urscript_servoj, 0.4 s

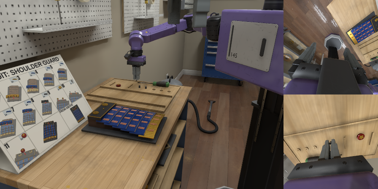R joints 79 106 86 107 62 90 -74, 341 -555 88, 0 0 -100, 75 -67 0, 8. L joints 165 7 22 85 19 -102 53, 484 157 434, 0 0 -100, 0 -100 0, 94. Torso joints 739. Base. Camera 762 610 462, -34 -87 -36, -93 36 1
servoj([1.3778, 1.8566, 1.5024, 1.8747, 1.0889, 1.5643, -1.2845]) # right
rq_move(234) # right
servoj([2.8879, 0.1301, 0.3859, 1.4794, 0.3377, -1.7760, 0.9218]) # left
rq_move(0) # left
set_torso([0.739])
set_base([0.000, 0.000, 0.0000])

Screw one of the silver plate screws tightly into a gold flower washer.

servoj([1.4112, 1.6879, 1.5421, 1.8974, 1.0285, 1.6632, -1.1494]) # right
rq_move(240) # right
servoj([2.8865, 0.1299, 0.3858, 1.4780, 0.3380, -1.7766, 0.9216]) # left
set_base([0.000, 0.000, 0.0004])
